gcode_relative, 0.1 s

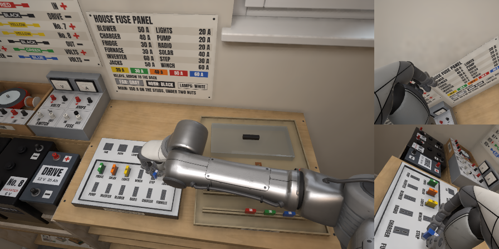R 585 -67 105, 0 0 -100, 43 90 0, 2, tips 17 40 134, 25 60 135, 8 58 135, -11 47 60. L 688 69 619, 0 0 -100, -100 0 0, 104, tips 9 10 133, 25 -112 135, 7 -113 135, -11 -113 131. Base. Camera 257 -187 711, 65 4 -76, 2 -100 -3

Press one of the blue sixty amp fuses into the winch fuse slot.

T1 G91 G1 X4.1 Y8.1 Z0.2 A0.0 B0.0 C3.0 S0.0
